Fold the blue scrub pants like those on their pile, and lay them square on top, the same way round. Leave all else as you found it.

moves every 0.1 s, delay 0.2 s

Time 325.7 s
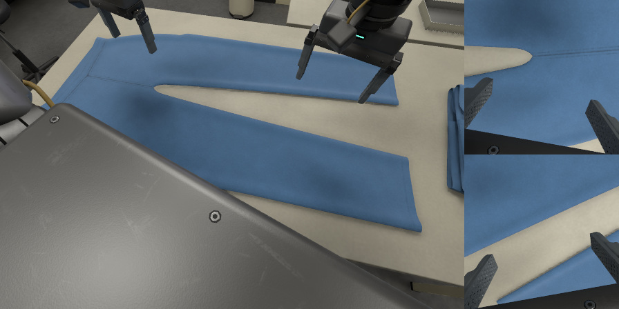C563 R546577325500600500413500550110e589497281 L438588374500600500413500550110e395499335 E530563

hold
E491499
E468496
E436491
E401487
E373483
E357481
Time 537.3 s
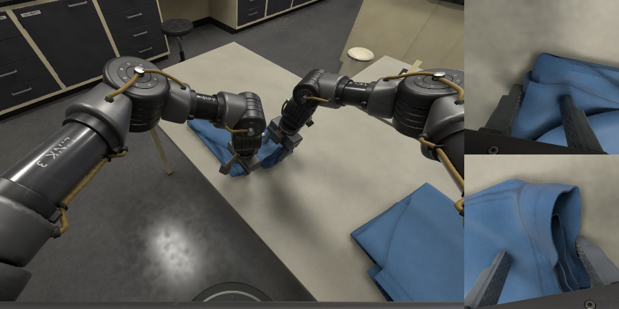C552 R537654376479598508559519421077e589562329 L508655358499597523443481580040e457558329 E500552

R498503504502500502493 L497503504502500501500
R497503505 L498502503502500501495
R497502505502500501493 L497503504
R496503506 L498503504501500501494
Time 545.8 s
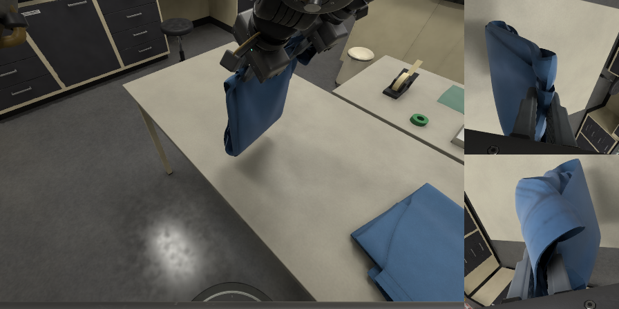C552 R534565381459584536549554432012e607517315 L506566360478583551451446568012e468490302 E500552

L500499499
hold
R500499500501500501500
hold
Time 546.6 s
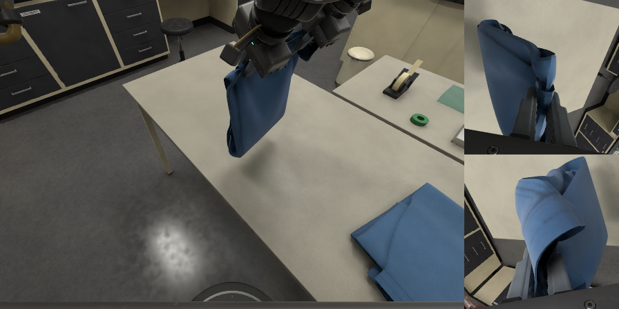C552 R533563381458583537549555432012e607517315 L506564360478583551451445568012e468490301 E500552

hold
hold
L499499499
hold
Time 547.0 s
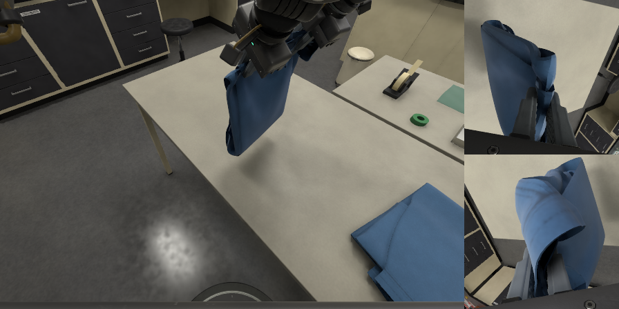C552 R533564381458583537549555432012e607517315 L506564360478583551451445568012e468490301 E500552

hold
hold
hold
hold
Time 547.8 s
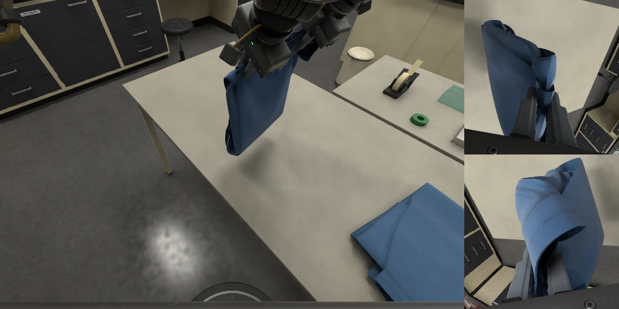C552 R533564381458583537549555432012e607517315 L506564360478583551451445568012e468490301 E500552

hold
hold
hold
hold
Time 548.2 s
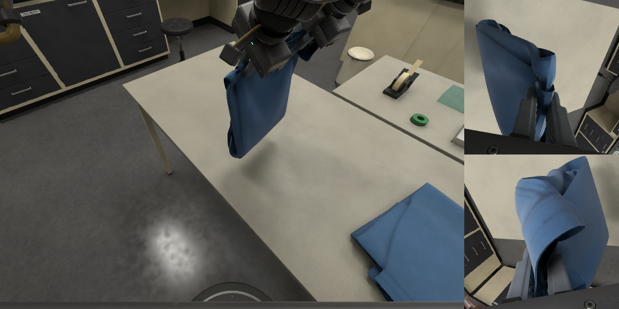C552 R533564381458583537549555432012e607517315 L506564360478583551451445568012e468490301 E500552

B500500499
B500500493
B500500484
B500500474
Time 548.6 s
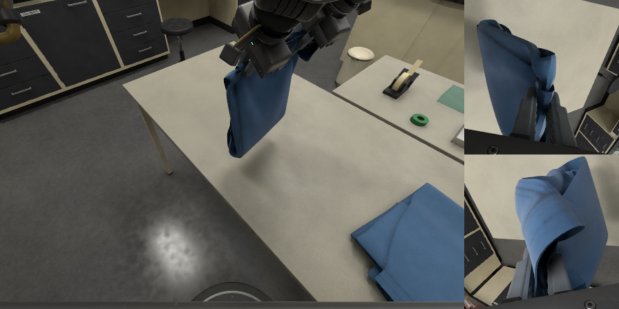C552 R533564381458583537549555432012e607517314 L506564360478583551451445568012e468490302 E500552

R503498499 L502499499500500501504 B500500464
B500500455
R503498499 L502499499 B500500447
R502499499500501500500 B500500440
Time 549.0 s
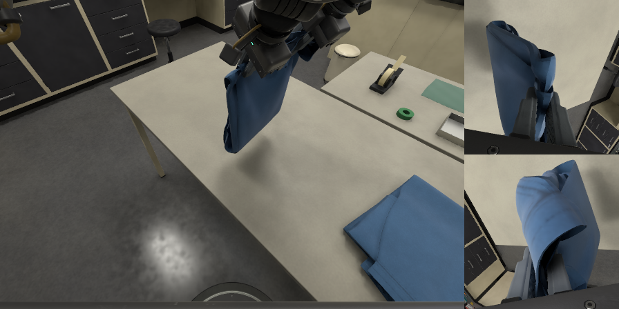C552 R534563381458583537549555432012e609517313 L506564360478583551451445568012e470490302 E500552

B500500432
L500499498 B500500427
R501498499 L501499498 B500500422
L501499498500500500504 B500500418
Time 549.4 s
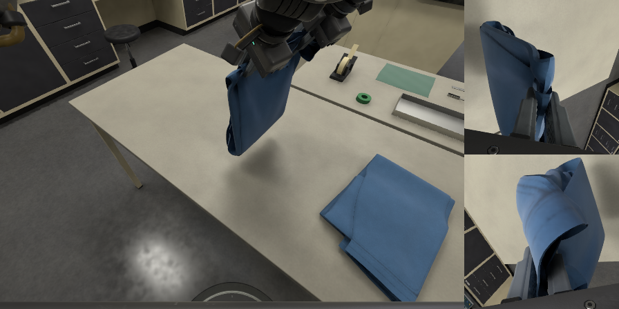C552 R534564381459583537549554431012e610517312 L507564360478583551451445568011e471490302 E500552

L501499499500500500504 B500500415
R501498498 B500500414
L499499499500500500504 B500500414
B500500413
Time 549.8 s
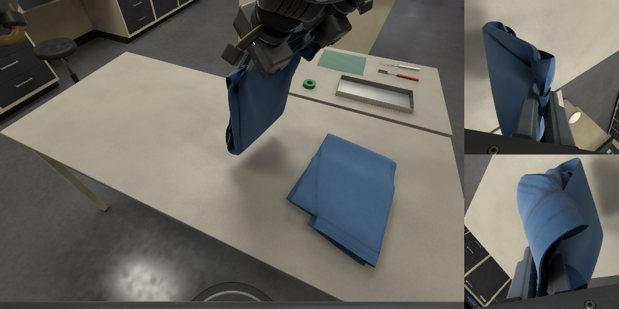C552 R534563381459583537549554432012e610517311 L507564360478583551451445568009e471490302 E500552

B500500416
L500499498501500500504 B500500418
B500500423
R499499500 L499499499500500500504 B500500427
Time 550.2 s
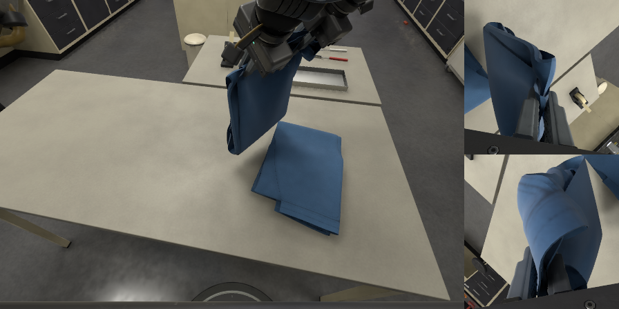C552 R534563381459583537549554432012e610517311 L507564360478583551451445568007e471490302 E500552

L498499499 B500500434
B500500441
B500500449
R498499499 B500500457
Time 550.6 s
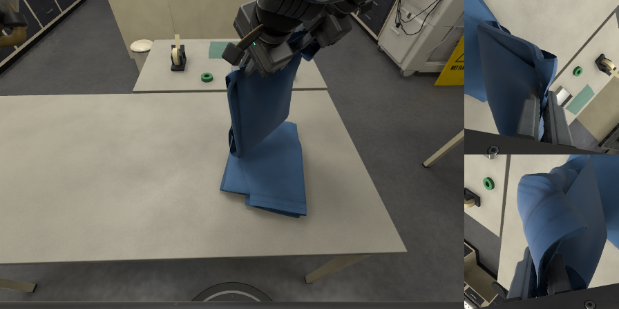C552 R534563381459583537549554432011e609517312 L507564360478583551451445568007e470490302 E500552

L498499499 B500500465
B500500476
B500500486
R497499500 L497500500
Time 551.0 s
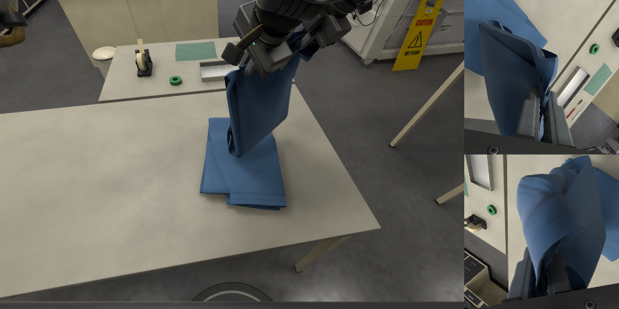C552 R534563381459583537549554432011e607517315 L507564360478583551451445568007e468490301 E500552

hold
hold
hold
hold
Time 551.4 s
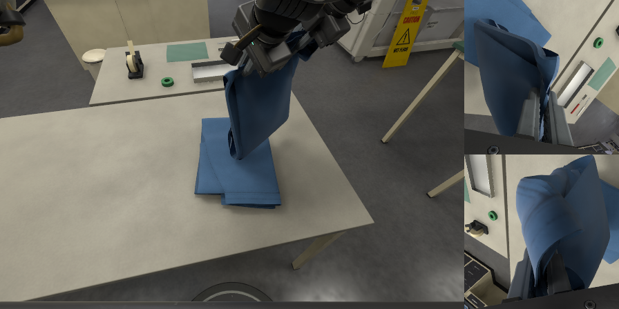C552 R534563381459583537549554432011e607517315 L506564360478583551451445568007e468490301 E500552

R501499499500500500504
hold
hold
hold
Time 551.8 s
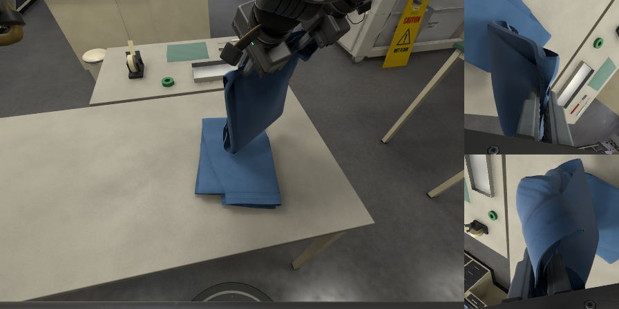C552 R534564381459583537549554432011e606517315 L506565360478583551451445568007e468490302 E500552

hold
hold
hold
hold
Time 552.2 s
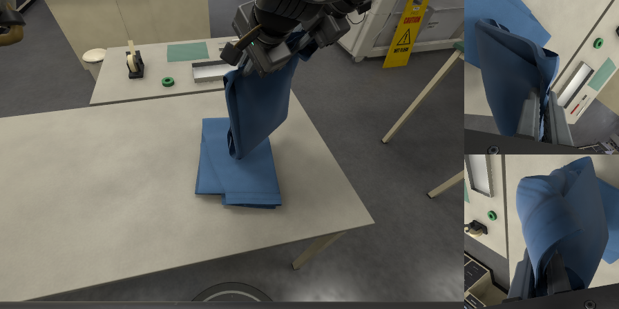C552 R534564381459584537549554432011e606517315 L506565360478583551451445568007e468490301 E500552

hold
hold
hold
hold
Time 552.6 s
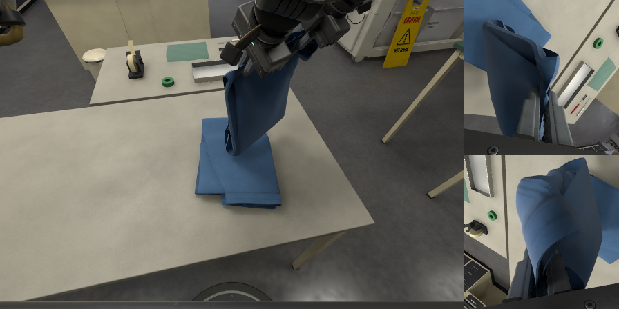C552 R534564381459584537549554432011e606517315 L506565360478583551451445568007e468490301 E500552

hold
hold
hold
hold
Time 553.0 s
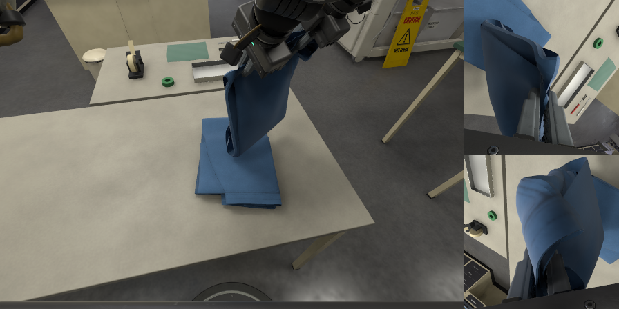C552 R534564381459584537549554432011e606517315 L506565360478583551451445568007e468490301 E500552

hold
hold
hold
hold
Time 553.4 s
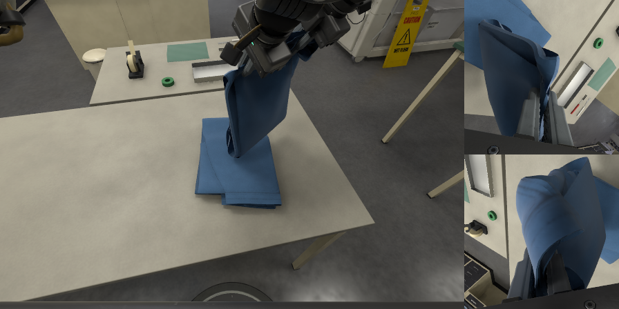C552 R534564381459584537549554432011e606517315 L506565360478583551451445568007e468490301 E500552

hold
hold
hold
hold
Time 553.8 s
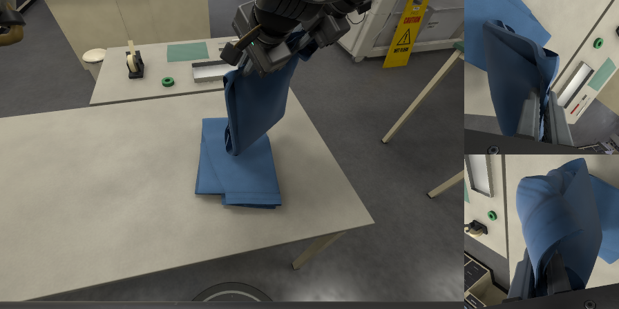C552 R534564381459584537549554432011e606517315 L506565360478583551451445568007e468490301 E500552

hold
hold
hold
hold
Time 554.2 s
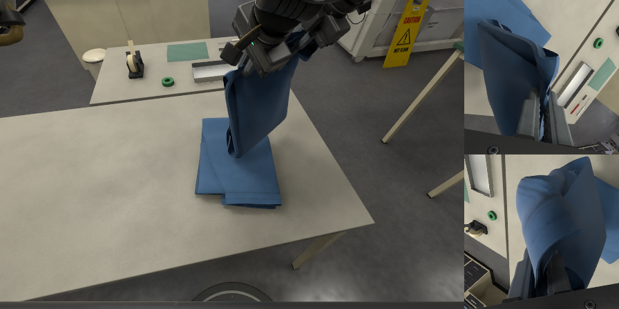C552 R534564381459584537549554432011e606517315 L506565360478583551451445568007e468490301 E500552

hold
hold
hold
hold
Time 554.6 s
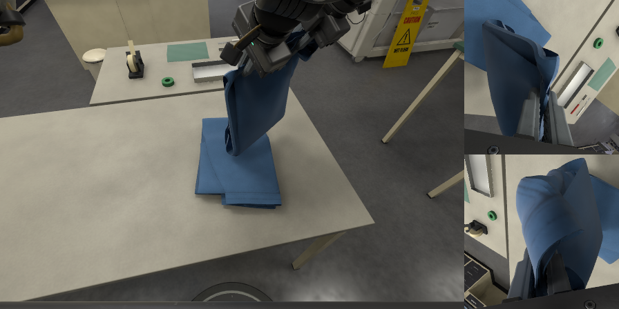C552 R534564381459584537549554432011e606517315 L506565360478583551451445568007e468490301 E500552

hold
hold
hold
hold
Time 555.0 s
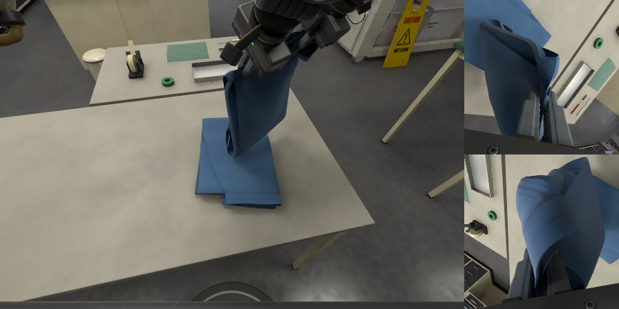C552 R534564381459584537549554432011e606517315 L506565360478583551451445568007e468490301 E500552

hold
hold
hold
hold
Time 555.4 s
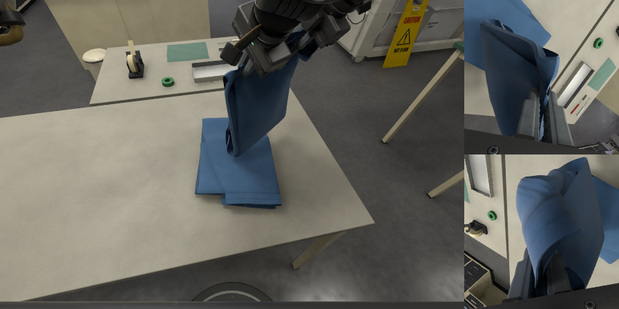C552 R534564381459584537549554432011e606517315 L506565360478583551451445568007e468490301 E500552

hold
R498499502500502500500 L497499504500502500500
R497498505500504500500 L495498509500504500500e493496500
R496498508500506500500 L492498513499506500500e489496502
R495498509500506500500 L491498515499506500500e486498504
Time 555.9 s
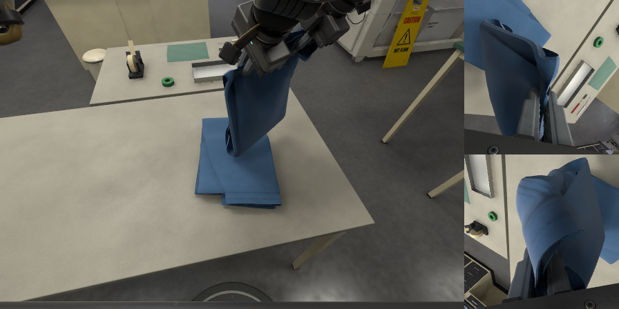C552 R533564382460584537547554430011e605516315 L505564362479583552453445569007e466490302 E500552

R495498509500507500500 L490498517500507499500e483500507
R495498510500508500500 L490498518500508499500e483500507
R495499511500508500500 L489498519500509500500
R494499511500508500500 L489498520499509500500
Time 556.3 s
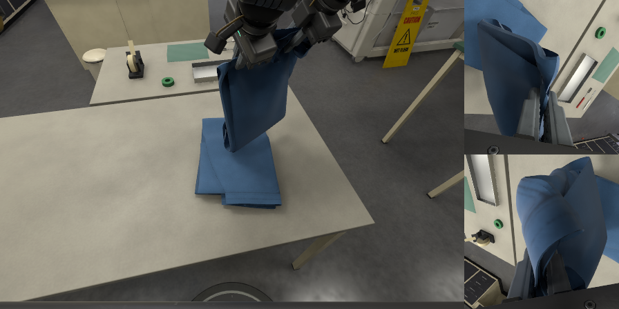C552 R531563386464584541541553426011e601515317 L502564369485584553459446574007e461489304 E500552

R494499512500509500500 L489499521500509500500
R493499513500510500500 L488499523500509499500
R493499513500510500500 L488500524500510499500
R492499513500510500500 L487499525499510500500
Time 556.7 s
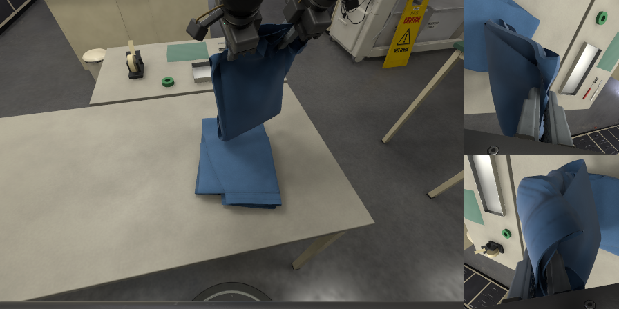C552 R529563390468584544533553422011e596515319 L498564376490584553467447578007e456490306 E500552

R491500513500510500500 L487500524500510500500
R492501514500511500500 L488501524500510500500
R492501514500511500500e475494503 L489501524500510500500
R491501513500510500500e474491502 L489501525500510500500e489507507
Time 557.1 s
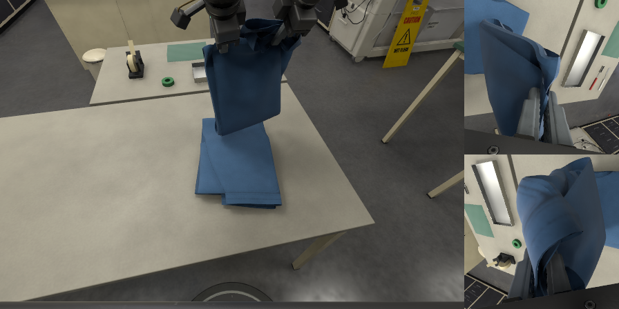C552 R526564397476585548521552417011e585514322 L493564388499585553480448583007e447493311 E500552

R491500512500510500500e474494502 L489502525500510500500e489508507
R492501512500510500500e474499503 L489502525500510499500e489511510
R492503512500510500500 L489503524499510500500e490515510
R492503513500510500500 L490502524499510500500e492516510
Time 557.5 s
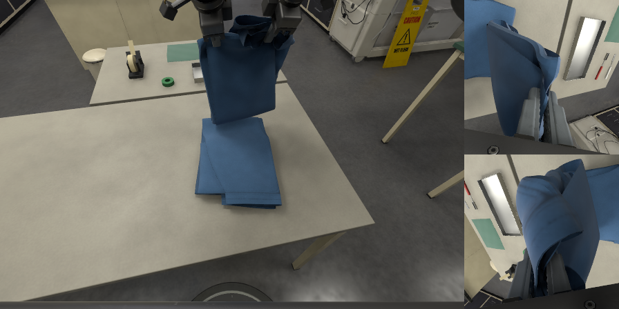C552 R522564402483585550509552415011e575512323 L489565398507585552491448585007e443497315 E500552

R492502513500509500500 L491502523500509500500e494517511
R492502512500509500500 L491502521500509500500
R492502510500509500500 L492502520500508500500
R493502509500508500500 L492502519500508500500
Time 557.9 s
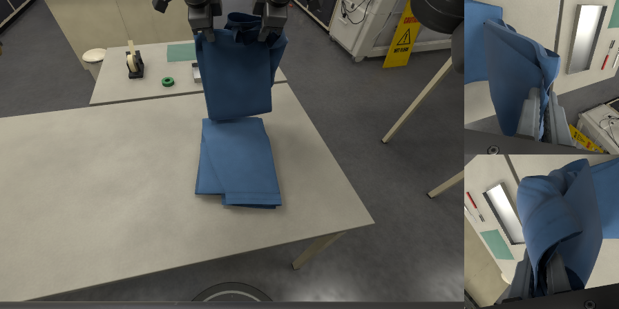C552 R519566407489585551498551414011e563513324 L485567407513586550502450586007e441504319 E500552

R494502509500507500500 L493502518500507500500e505518508
R494502509500507500500 L494503516500506500500
R494503508500507500500 L495503514500506500500
R495501506500505500500 L495502512500505500500
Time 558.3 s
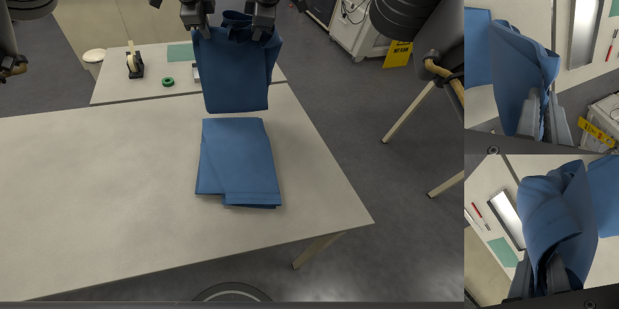C552 R516568411494586551489550414011e550516324 L482568415519586547511450586007e444511322 E500552

R497499503500503500500 L496500507500503500500
hold
hold
R501498499
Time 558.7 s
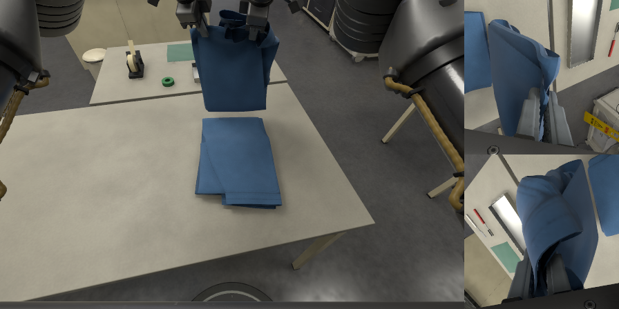C552 R515568413497586551485550414011e542519323 L481569418521586546515450586007e446514323 E500552

hold
hold
hold
L500499499
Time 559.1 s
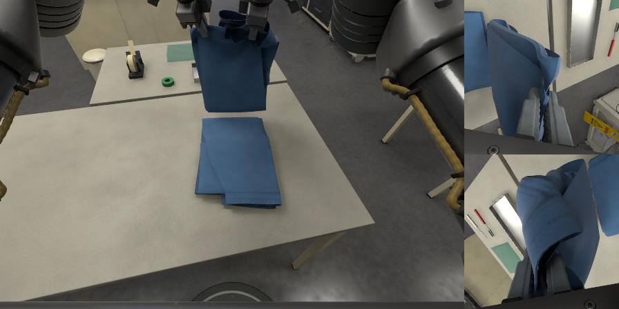C552 R515568413497586551485550415011e541519323 L481569418521586546515450586007e446514323 E500552

hold
hold
hold
hold
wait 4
